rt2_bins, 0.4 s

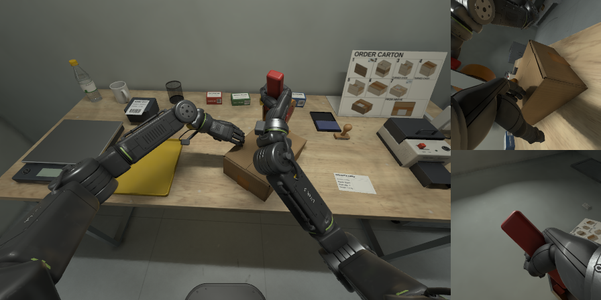R 558 -98 1225, 86 48 18, 37 -82 43, 0, tips 9 45 90, 20 28 69, 3 28 68, -7 21 69, -17 34 84. L 578 -16 989, 40 -34 -85, 43 89 -16, 73, tips 13 3 104, 16 -83 105, 3 -81 105, -11 -82 103, -23 -83 89. Base. Head 0 49. Camera 129 2 1453, 66 0 -75, 0 -100 0

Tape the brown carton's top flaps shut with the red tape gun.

0 105 149 125 119 116 128 255 128 128 128 128 128 128 128 128 128 128 128 128 128 128 128 128 128 128 128 128 128 31 128 128 128 129 130 129 128 128 128 128 128 128 128 128 128 128 128 128 128 128
